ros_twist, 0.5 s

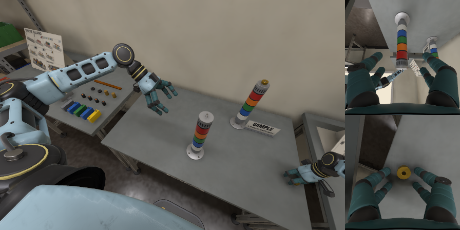R 513 -454 15, 1 0 -100, -46 89 -1, 46, tips 19 -31 131, 19 31 131, -19 31 131, -19 -31 131. L 449 199 336, 3 -70 -72, 100 4 0, 80, tips 19 48 131, 19 -48 131, -19 -48 131, -19 48 131. Base. Camera 123 31 709, 57 26 -78, 41 -91 0

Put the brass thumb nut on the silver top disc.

right_twist: {linear: {x: -0.022, y: -0.008, z: 0.000}, angular: {x: 0.00, y: 0.00, z: 0.00}}
right_gripper: {position: 0.046}
right_thumb: {thumb_x: 0.000, thumb_y: 0.000, thumb_z: 0.000}
right_index: {index_x: 0.000, index_y: 0.000, index_z: 0.000}
right_middle: {middle_x: 0.000, middle_y: 0.000, middle_z: 0.000}
right_ring: {ring_x: 0.000, ring_y: 0.000, ring_z: 0.000}
left_twist: {linear: {x: 0.000, y: 0.000, z: 0.000}, angular: {x: 0.00, y: 0.00, z: 0.00}}
left_gripper: {position: 0.080}
left_thumb: {thumb_x: 0.000, thumb_y: 0.000, thumb_z: 0.000}
left_index: {index_x: 0.000, index_y: 0.000, index_z: 0.000}
left_middle: {middle_x: 0.000, middle_y: 0.000, middle_z: 0.000}
left_ring: {ring_x: 0.000, ring_y: 0.000, ring_z: 0.000}
cmd_vel: {linear: {x: 0.000, y: 0.000}, angular: {z: 0.000}}
